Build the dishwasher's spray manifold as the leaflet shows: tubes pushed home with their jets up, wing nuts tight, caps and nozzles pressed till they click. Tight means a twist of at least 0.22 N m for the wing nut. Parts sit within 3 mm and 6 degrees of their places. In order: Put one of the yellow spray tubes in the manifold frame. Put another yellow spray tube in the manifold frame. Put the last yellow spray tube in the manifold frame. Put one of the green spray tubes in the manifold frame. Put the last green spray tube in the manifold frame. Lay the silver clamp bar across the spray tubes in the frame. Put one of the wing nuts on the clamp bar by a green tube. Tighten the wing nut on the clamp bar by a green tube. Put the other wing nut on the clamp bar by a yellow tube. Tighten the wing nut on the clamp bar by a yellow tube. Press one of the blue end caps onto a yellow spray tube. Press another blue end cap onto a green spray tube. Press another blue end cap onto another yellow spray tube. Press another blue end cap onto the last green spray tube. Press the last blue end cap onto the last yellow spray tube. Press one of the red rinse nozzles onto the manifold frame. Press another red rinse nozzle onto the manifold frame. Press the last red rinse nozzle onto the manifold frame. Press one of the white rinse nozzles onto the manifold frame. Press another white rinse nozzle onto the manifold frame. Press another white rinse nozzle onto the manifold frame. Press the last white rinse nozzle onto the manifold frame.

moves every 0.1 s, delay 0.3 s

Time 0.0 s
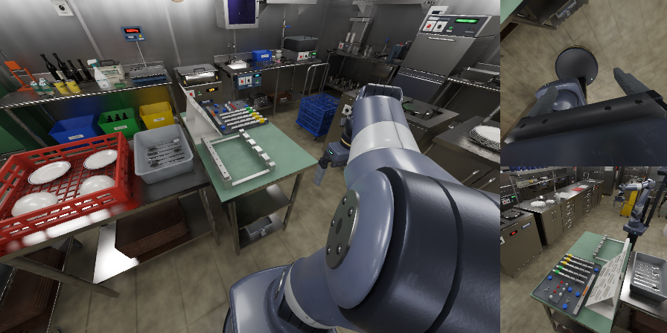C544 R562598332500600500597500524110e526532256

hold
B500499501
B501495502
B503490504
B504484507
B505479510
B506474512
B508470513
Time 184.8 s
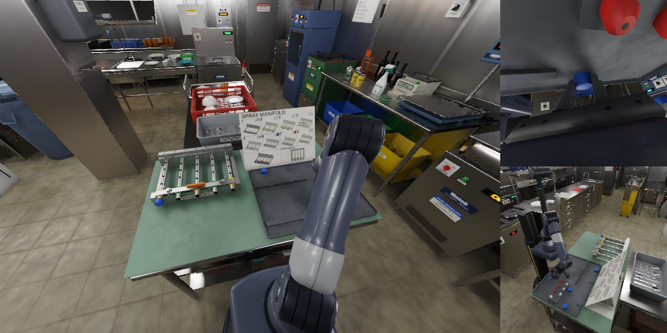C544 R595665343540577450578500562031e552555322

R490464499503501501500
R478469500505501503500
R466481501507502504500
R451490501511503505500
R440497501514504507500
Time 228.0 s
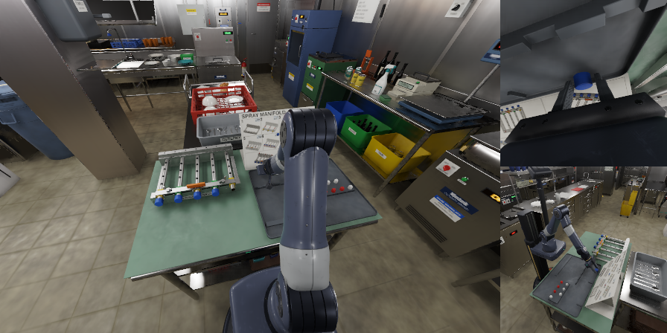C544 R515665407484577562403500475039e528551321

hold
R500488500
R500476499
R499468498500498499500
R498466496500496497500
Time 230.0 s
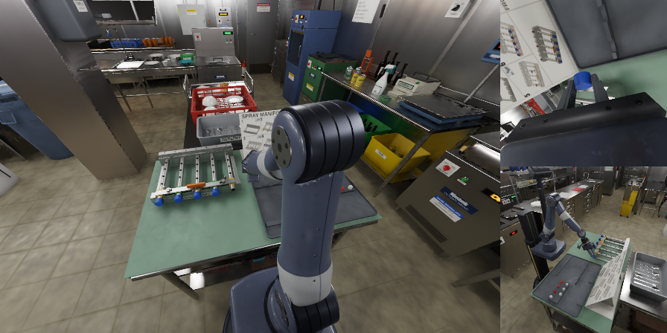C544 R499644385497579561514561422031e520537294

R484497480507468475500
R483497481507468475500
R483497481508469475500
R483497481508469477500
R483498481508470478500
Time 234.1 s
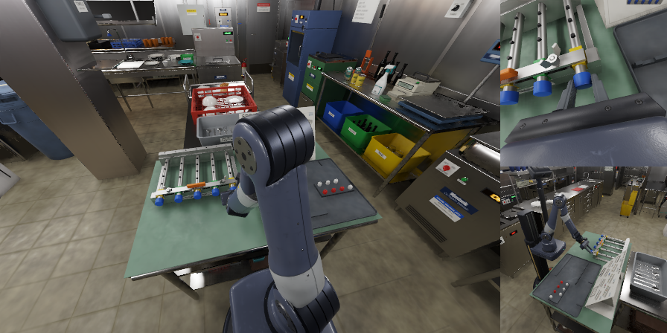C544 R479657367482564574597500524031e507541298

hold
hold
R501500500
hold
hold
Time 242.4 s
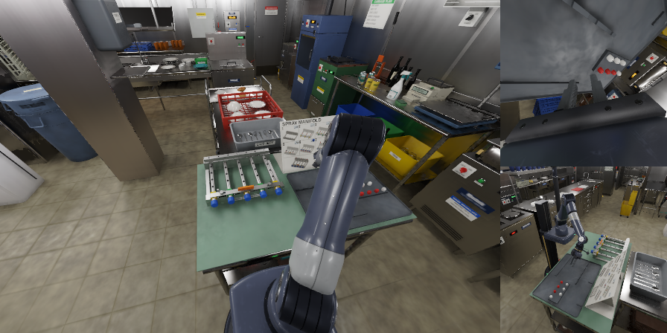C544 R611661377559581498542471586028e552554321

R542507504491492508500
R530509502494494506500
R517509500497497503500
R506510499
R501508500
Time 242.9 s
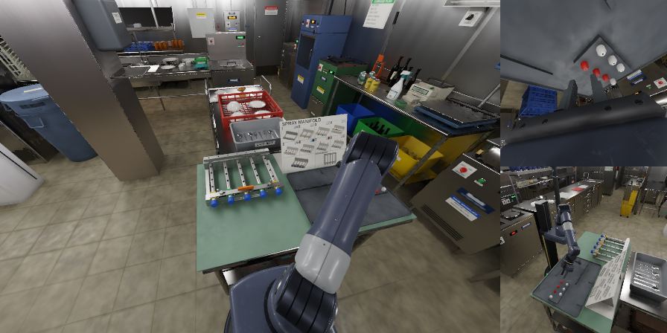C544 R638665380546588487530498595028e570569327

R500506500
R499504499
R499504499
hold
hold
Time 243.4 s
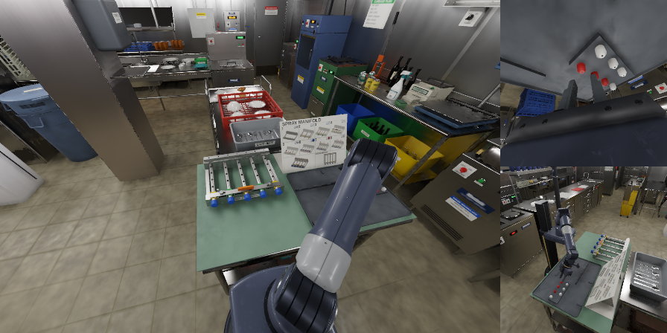C544 R642670381545589487529500596028e574575329

hold
hold
R499500499
R498500499
hold
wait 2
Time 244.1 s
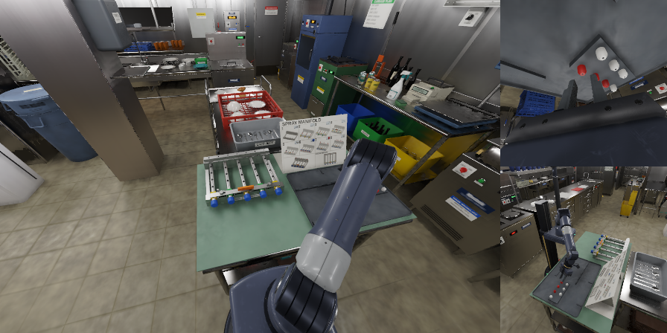C544 R642671381545588487529500596028e574575329

R501506499500499500500
R503513498
R502515498
R500510499
R499507500
R499505500
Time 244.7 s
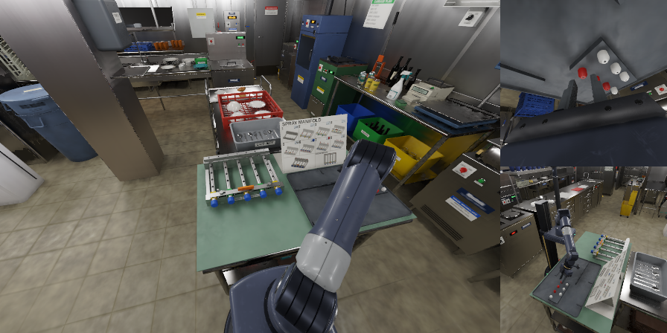C544 R642674381545588487528500596028e575577330

hold
R499500499
R500499499500500500472
R500499499
hold
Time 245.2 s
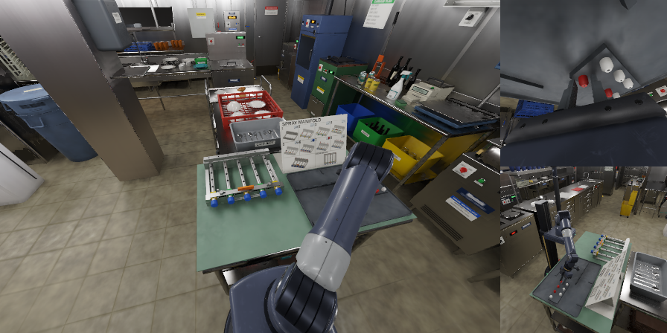C544 R642678381545588487528500596028e576579331

hold
hold
hold
R499488499
R498476500
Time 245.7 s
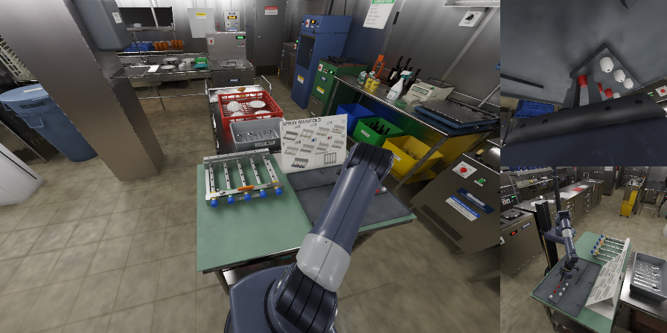C544 R642679381545588487528500596017e576579331

R494467501500498500500
R487465502500496500500
R474472506499493502500
R461481509499490503500
R450490513499486503500
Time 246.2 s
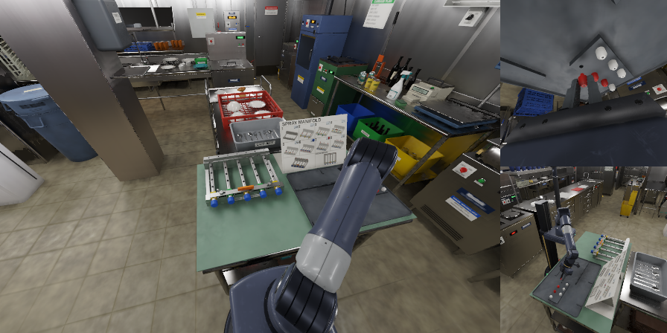C544 R640668381545588488526500596017e574574328

R441494515499483504500
R436496515499482504500
R436497515500483505500
R436497515500483505500
R435496516499482505500
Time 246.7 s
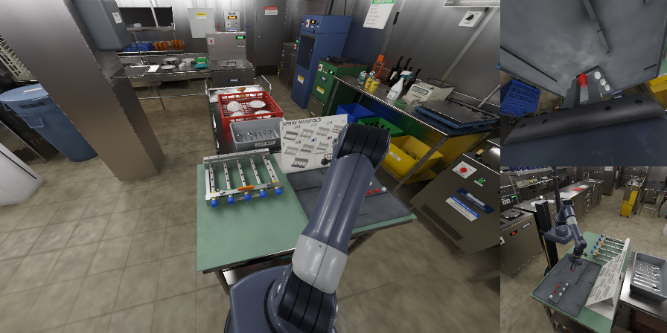C544 R615661387542591497502503600017e561562326

R435496516499482505500
R435496516499482505500
R436496516499482504500
R435497516500482504500
R436497516500482504500
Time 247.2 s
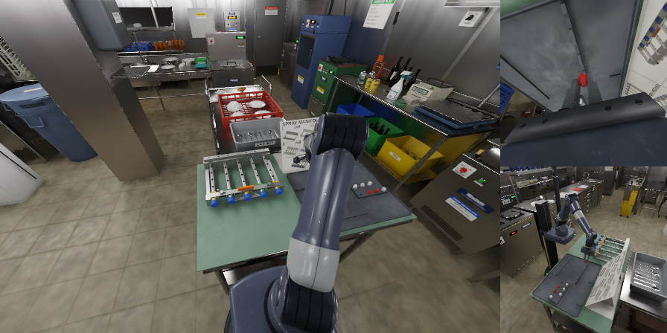C544 R580659396534594508469503595017e546555324

R438495515500482503500
R436495515501482503500
R436495515502482502500
R437496516502482501500
R437496516502482500500
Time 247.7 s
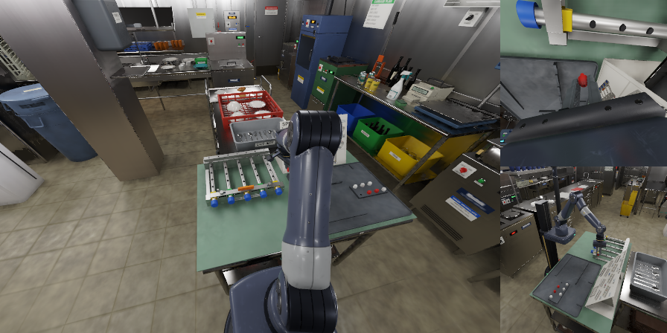C544 R545657404524596517438501579017e532553324

R437496516503482500500
R438496516504482500500
R437495515504482499500
R437495515504482499500
R437495515505482499500
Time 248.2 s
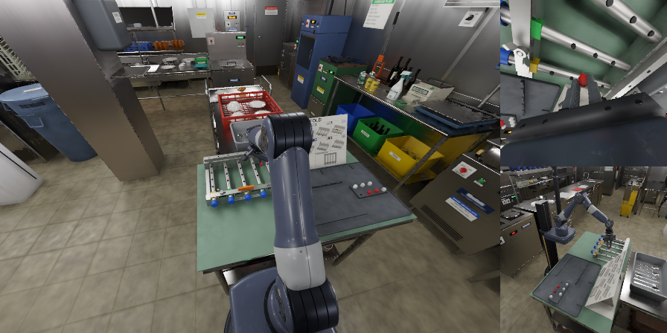C544 R510655412516595528416498554017e518555325

R437496516505482499500
R435496516504482499500
R437496516504482499500
R439496515504482499500
R441495514504483500500
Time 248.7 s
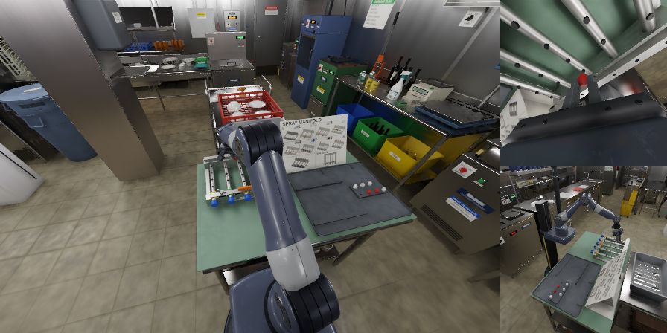C544 R475653421507592539402498522017e504562327

R450495511504486500500
R460497509503489500500
R474499506502492500500
R487501504501495500500
R495502501501498500500
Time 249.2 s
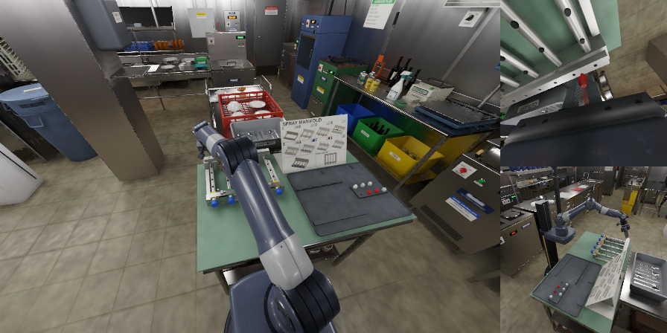C544 R443651427496589545400500492017e490575331

R499504500
R501505500
R502505500
R502502499
hold
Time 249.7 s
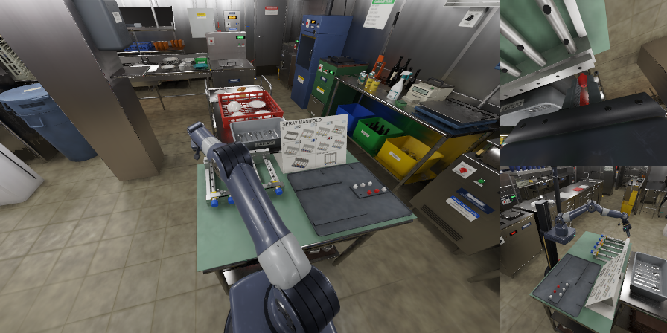C544 R437653429494588546401500486017e486581333

hold
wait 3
R502499499
R503499499
hold
hold
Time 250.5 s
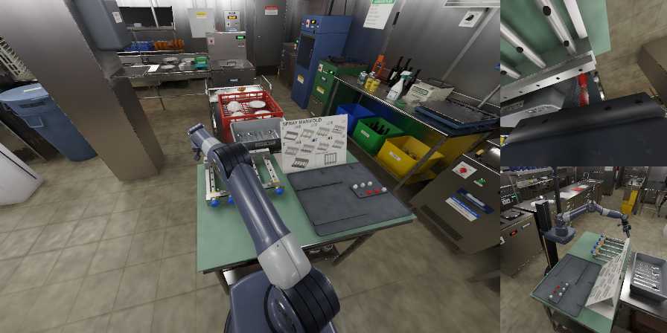C544 R437654429494588546401500486017e486582333

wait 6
R501499500
R501501501
R502502501
R502502501
R502502501
R502502500
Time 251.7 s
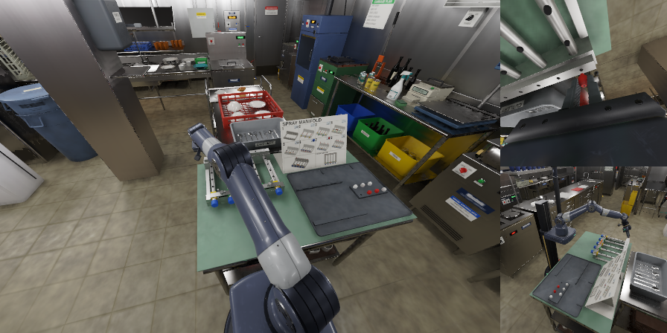C544 R438654429494588546401500486017e486582333

R502502499
R501502499
R501503499
R501503499
R501503499
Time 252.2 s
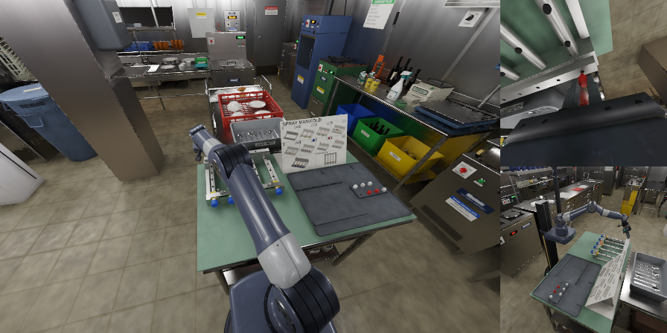C544 R438656430494588546401500486017e486583334

R501504500
R502505500
R502505500
R502507499
R502508499
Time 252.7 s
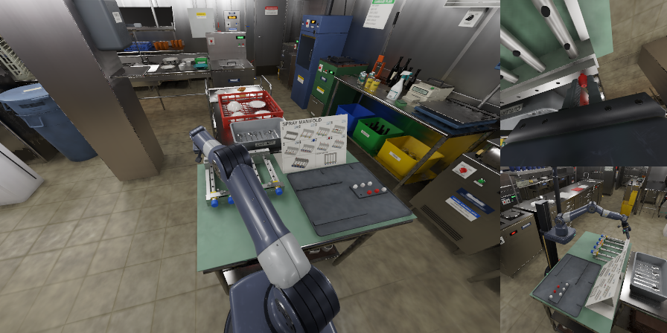C544 R438658430493588546401500486017e486584334

R502508499
hold
hold
R502503499
R502501499499500500515
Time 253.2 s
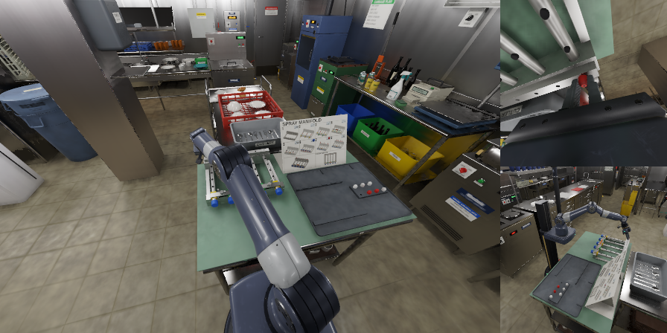C544 R438660430493588547401500486017e486584334

R502500499499500500511
hold
hold
R501497499
R502490499
R504482498
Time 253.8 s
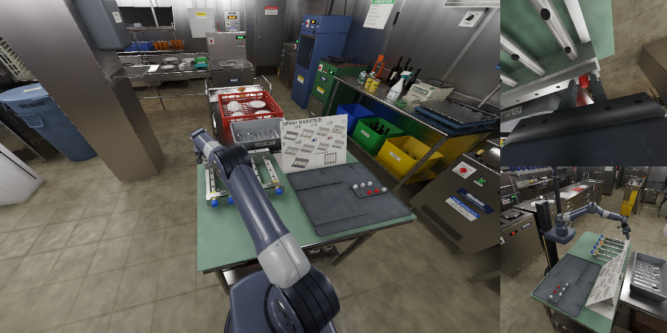C544 R438660430493588546401500486028e486585334

R511479497500502501500
R521481495499505501500
R535489492498508501500
R546497489498510501500
R555502487497512502500
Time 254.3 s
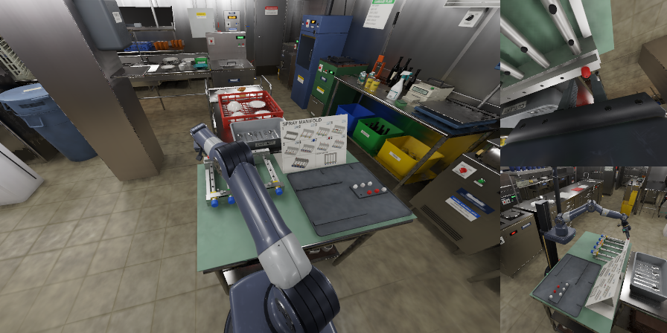C544 R441654429494588546401499488028e488581333

R561503486497514502500
R564503486496515502500
R564503485496514502500
R564504485496514502500
R565504484497515501500
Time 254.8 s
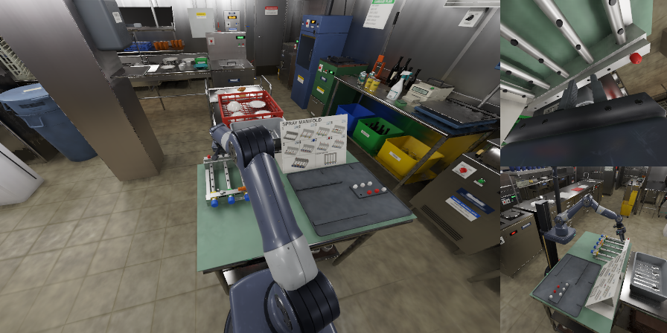C544 R465653424500590543400496507028e499566329

R565504485497515501500
R566504485496515502500
R565504485496514502500
R564504485497514501500
R563505484497514501500
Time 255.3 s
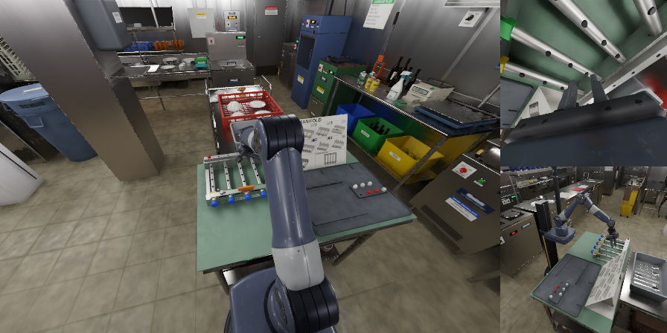C544 R504656416508593535407494537028e514557326

R564504484497515501500
R563504485497515501500
R564504484498515500500
R564504484498515499500
R562502485499514499500
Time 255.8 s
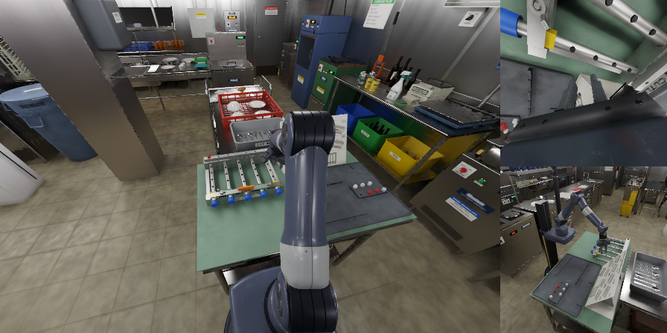C544 R535658410513595528419494559028e529554324

R563502485499515499500
R565503485499515498500
R564504485500515498500
R563504484500515498500
R562502484500515498500
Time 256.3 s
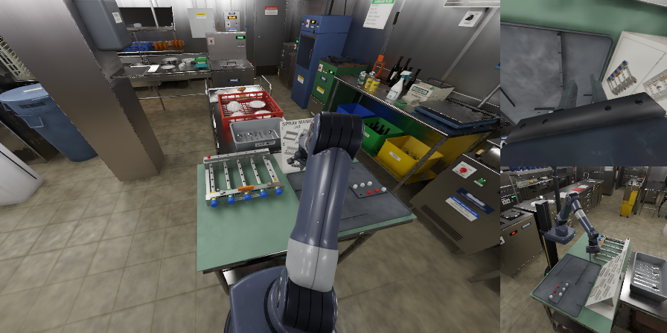C544 R573661402520596519441496581028e543554324

R563502485499515498500
R563502485499514498500
R563503484500515498500
R563503484500515497500
R562504484500515497500
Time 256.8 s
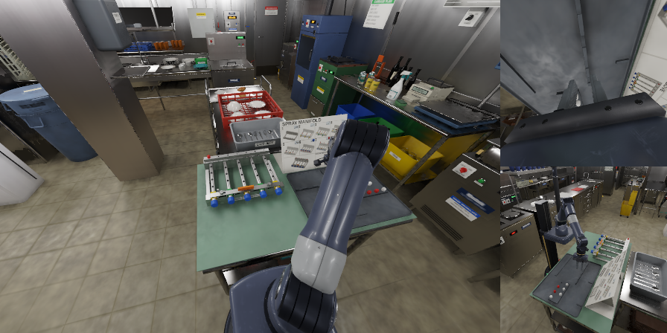C544 R607663394527596511466499594028e558559324

R558504485500514498500
R553503487500513498500
R543504489499510498500
R531505492499507499500
R517508495500504499500
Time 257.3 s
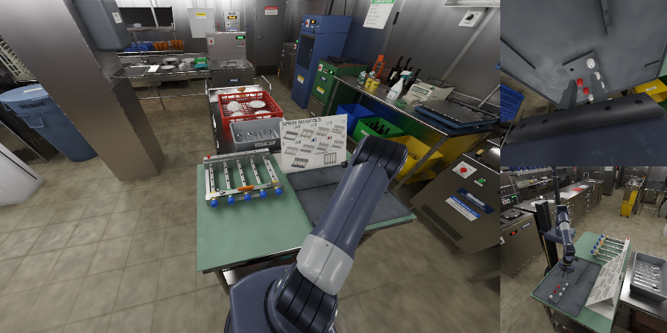C544 R641665387532595503493499600028e574570325

R507510497
R501509499
R499506500
R499505500
R499505499
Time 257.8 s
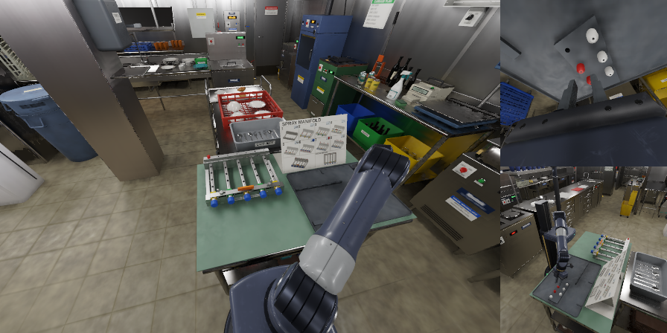C544 R653670384534594499502500600028e582580326

hold
hold
hold
R499499500
R499500500
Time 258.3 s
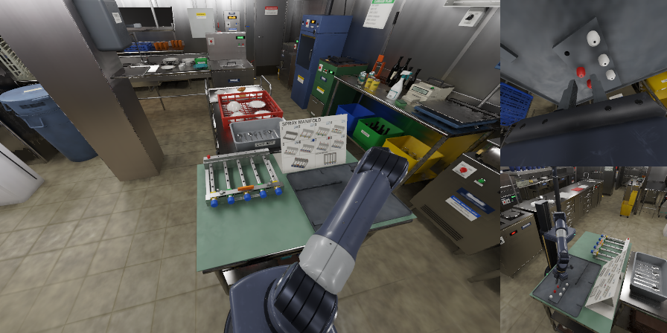C544 R653672384534594499502500600028e583581326

R500506498500501500500
R500513497
R500513498
R500509499
R500507499
R499505499
R499502499
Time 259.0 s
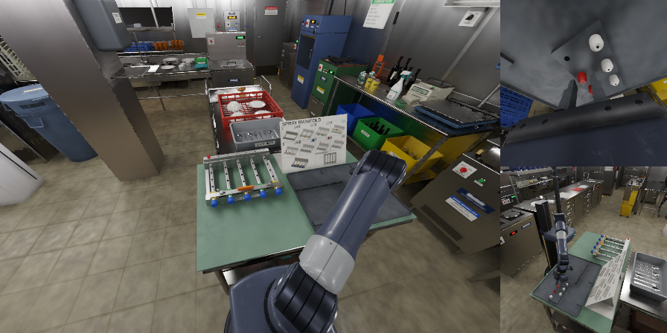C544 R653677384534594499503500600028e584583327

hold
hold
R500499499501500500472
hold
hold
hold
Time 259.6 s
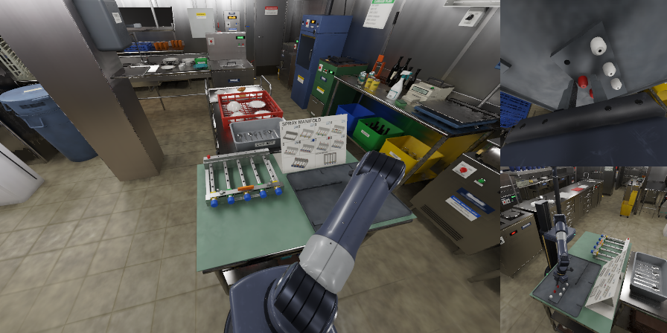C544 R653679384534594499503500600028e584585327

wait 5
R499499500
R497499500
hold
hold
hold
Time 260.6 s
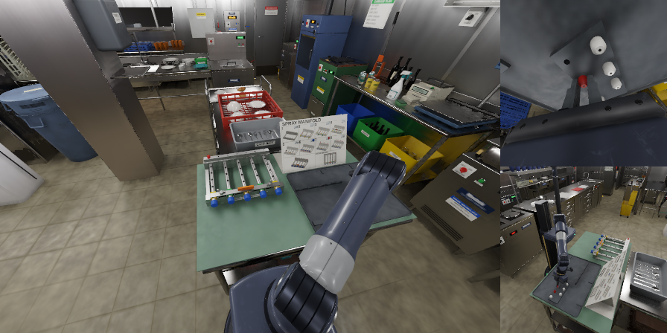C544 R653679384534594500503499600017e584584327

R498488499
R498477500
R494467501500499500500
R488465503500497500500
R477471507500494500500
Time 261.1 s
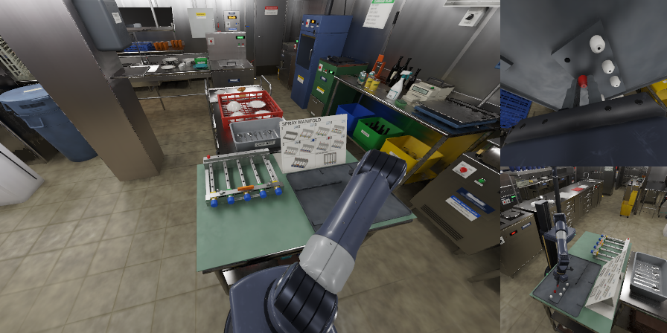C544 R652676384534594500503499600017e584583327

R466480511500492500500
R454488515500489500500
R446493518500486500500
R441495520500485500500
R441495520500486500500
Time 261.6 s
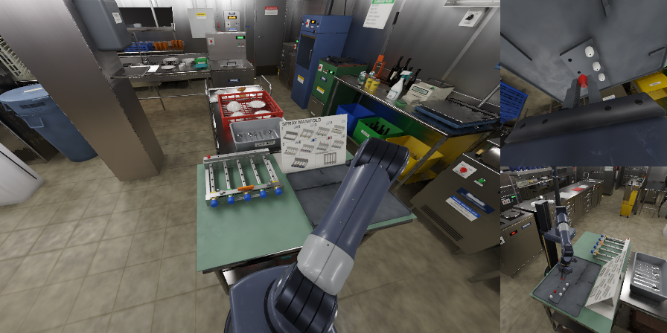C544 R641662388534594503492499600017e576572325

R439495520500485500500
R440495520500485501500
R441495519500485501500
R441496520500485500500
R440496520500485500500
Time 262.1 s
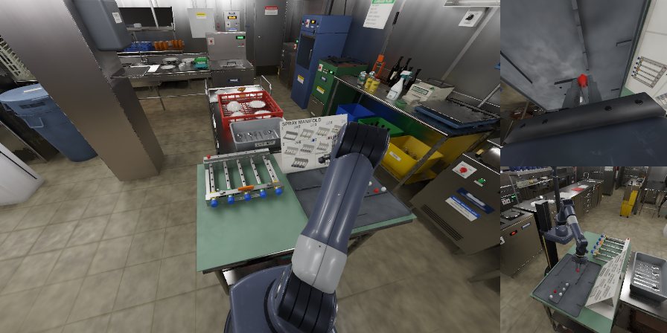C544 R612660397533594511468500595017e560561325

R440495520500485501500
R440495519500485501500
R441495520500485500500
R441495520500485500500
R440496519500485501500
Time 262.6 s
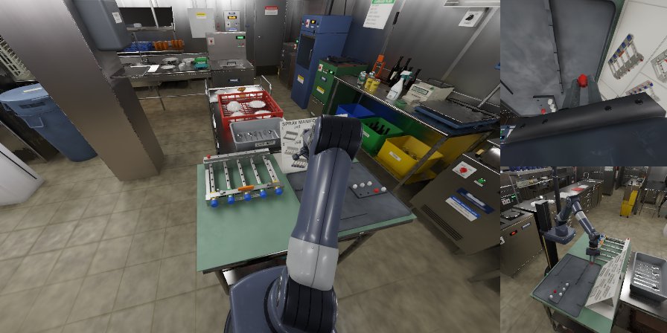C544 R579657408528594520442500582017e546558327

R440496518501486501500
R440496519501485500500
R440496519500485500500
R439496520500485500500
R441496519500485501500
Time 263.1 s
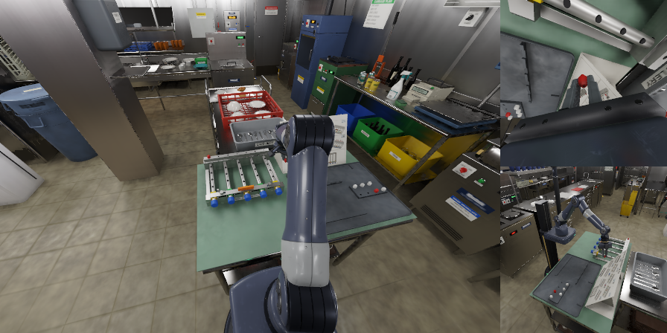C544 R543655420521594527420500561017e532558329

R442495519500485501500
R442495520500485500500
R440495520501485500500
R442495518501485501500
R446495516500486501500
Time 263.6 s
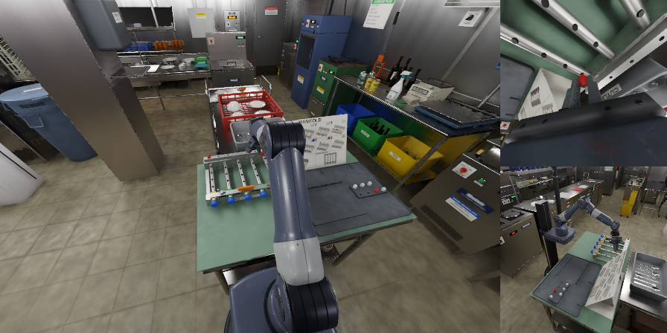C544 R510653430512594531407500536017e519565334

R457497513500489501500
R466498511501492500500
R479500507501495500500
R489502503500497500500
R497504500
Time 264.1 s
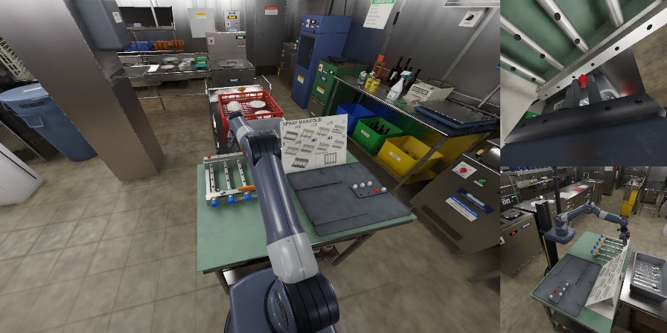C544 R484651438505594533401500514017e507577340

R500504499
R502504500
R502505500
hold
hold
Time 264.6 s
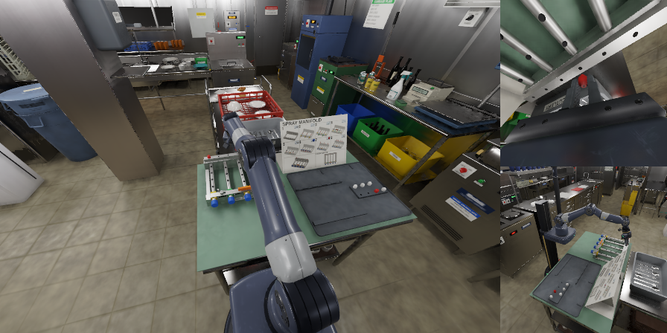C544 R477653440503594534400500508017e503582342

hold
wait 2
R502499498
hold
R502499499
hold
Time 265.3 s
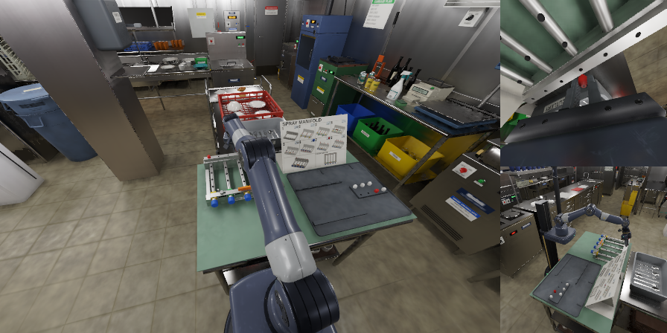C544 R478655440503594534400500508017e503583342

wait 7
R501501499
R501503499500499501500
R500504498
R500503498
R500502498501500500500
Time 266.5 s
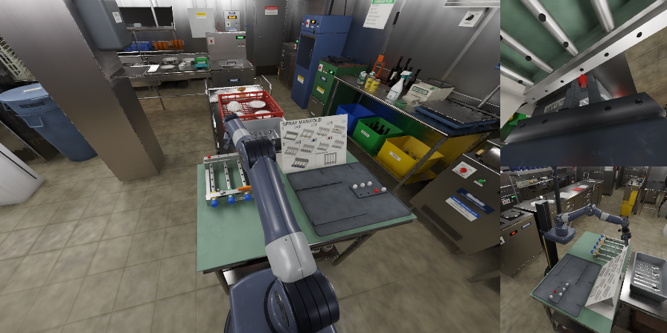C544 R478655440503594534400500508017e504582342

R501502499
R501502499
R501502499
R501502499
R501503499
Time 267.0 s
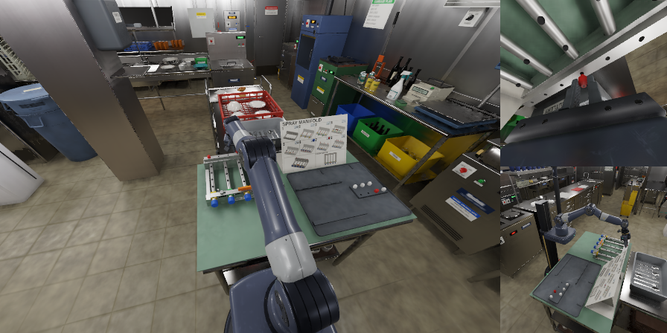C544 R478657440502594535400500508017e504582342

R501504499
R501505499
R501506499
R501507499
R501508499
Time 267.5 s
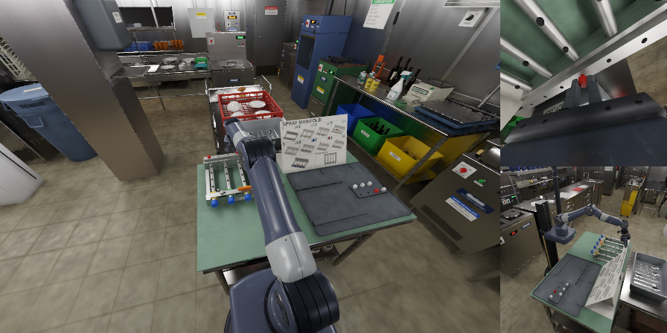C544 R478659440502594535400499508017e504583342

R501509499
hold
hold
R501503500
R501500500499500500515
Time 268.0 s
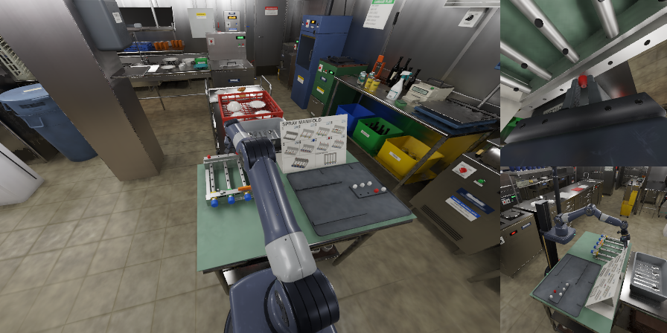C544 R478661440502594535400499508017e503583342

R501500500499500500511
R501499500500500500500
R501499499
R501498498
R501490498
